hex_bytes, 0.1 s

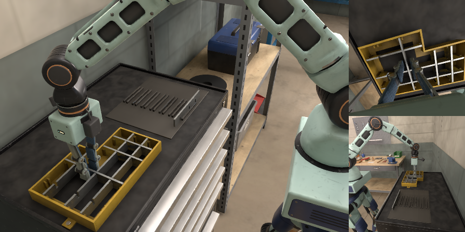R -215 571 543, 0 100 0, 46 0 89, 22. Base. Camera 604, -1 61 80, 100 1 0

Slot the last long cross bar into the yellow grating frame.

8008007DA800800800D72800800800
